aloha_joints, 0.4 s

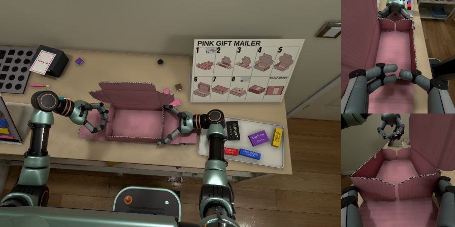R joints 12 8 65 79 -89 -14, 465 -76 56, -1 95 -31, 100 0 0, 126, tips 0 -86 139, 12 77 143, -12 78 143. L joints 6 11 103 54 -102 14, 442 137 118, 0 -67 -74, -100 0 0, 4, tips 0 11 129, 12 -9 130, -12 -10 131. Torso joints 766. Base. Camera 165 -139 1004, 34 2 -94, 7 -100 0
[0.097, 0.188, 1.790, 0.945, -1.773, 0.242, 0.03, 0.000, 0.011, 0.129, 0.012, -0.009, 0.130, -0.012, -0.010, 0.131, 0.209, 0.131, 1.128, 1.382, -1.558, -0.238, 1.00, 0.000, -0.086, 0.139, 0.012, 0.077, 0.143, -0.012, 0.078, 0.143, 0.766, 0.000, 0.000, 0.000]

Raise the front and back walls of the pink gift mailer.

[0.097, 0.188, 1.791, 0.945, -1.773, 0.241, 0.03, 0.000, 0.011, 0.129, 0.012, -0.010, 0.131, -0.012, -0.010, 0.131, 0.209, 0.132, 1.126, 1.384, -1.558, -0.239, 1.00, 0.000, -0.070, 0.145, 0.012, 0.065, 0.148, -0.012, 0.064, 0.148, 0.766, 0.000, -0.001, 0.000]
